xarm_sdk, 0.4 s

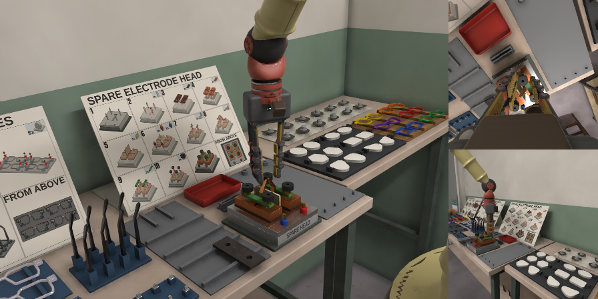R 625 78 926, 0 0 -100, -5 -100 0, 32. Base. Camera -192 401 1342, 89 -25 -38, -29 -96 -5
arm.set_servo_cartesian([624.8, 77.7, 925.9, -179.8, 0.1, -2.7])
arm.set_gripper_position(207)
base.move(0.0, 0.0, 0.0)

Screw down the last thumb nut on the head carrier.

arm.set_servo_cartesian([626.1, 77.6, 926.3, -180.1, 0.2, 11.4])
arm.set_gripper_position(98)
